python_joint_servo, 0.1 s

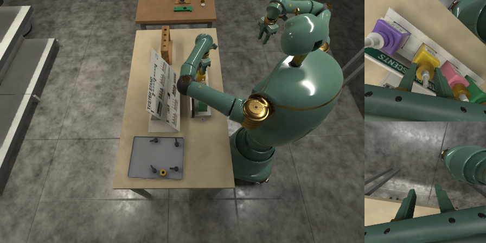R joints 96 74 -72 131 -126 128 -58, 361 -314 223, 0 0 -100, -94 35 0, 40. L joints 97 20 -89 89 124 -110 -7, 506 64 147, -1 0 -100, -93 36 1, 36. Torso joints 304. Base. Camera -18 704 1071, 34 -30 -89, -70 -71 -3
right.servo_j([1.667, 1.296, -1.253, 2.279, -2.199, 2.233, -1.011])
right.gripper.move(0.040)
left.servo_j([1.686, 0.354, -1.548, 1.556, 2.170, -1.925, -0.116])
left.gripper.move(0.036)
torso.move(0.304)
base.move(0.000, 0.000, 0.000)

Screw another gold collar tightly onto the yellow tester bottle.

left.servo_j([1.663, 0.352, -1.517, 1.560, 2.155, -1.960, -0.296])
left.gripper.move(0.029)
